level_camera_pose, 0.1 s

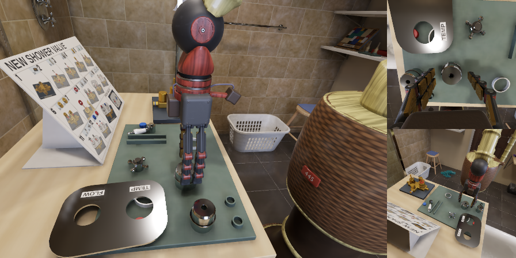R 9 297 346, 0 100 0, -22 0 98, 80. Camera 372, 4 51 86, 100 -8 0
R502574337500600500478500598080

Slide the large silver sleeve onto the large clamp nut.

R502576336500600500478500598062
